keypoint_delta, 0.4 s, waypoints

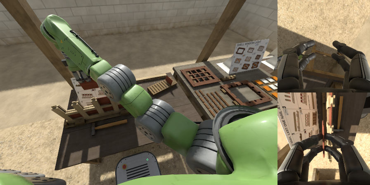R -301 403 402, 0 100 0, 24 0 -97, 0, tips 19 -7 146, 18 7 146, -18 6 146, -18 -8 146. L -818 645 -28, -15 99 1, -56 -9 82, 42, tips 18 29 146, 18 -30 147, -18 -29 147, -18 29 147. Base. Head -14 53. Camera 1548, 0 80 61, 100 0 0

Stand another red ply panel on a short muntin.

R502500501499499499499499499t500529481i500459466m500458466r500540471 L501499501497500503502501495t500500500i500500500m500499500r500500500 B470561500
